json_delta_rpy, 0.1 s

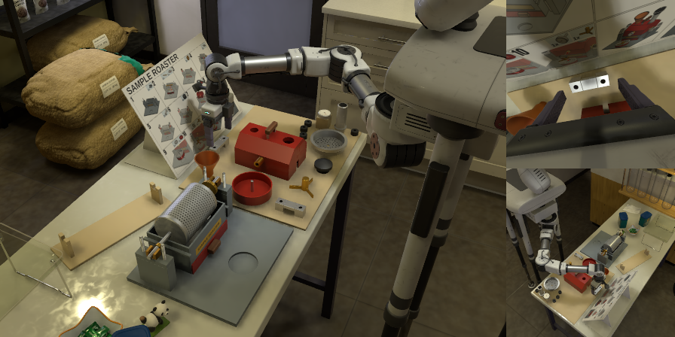R 789 -42 66, 0 0 -100, 8 -100 0, 96. Base. Camera -4 982 947, 43 -66 -62, -84 -55 0

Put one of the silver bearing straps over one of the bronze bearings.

{"arm": {"position": {"x": -0.4, "y": 1.4, "z": -5.1}}}
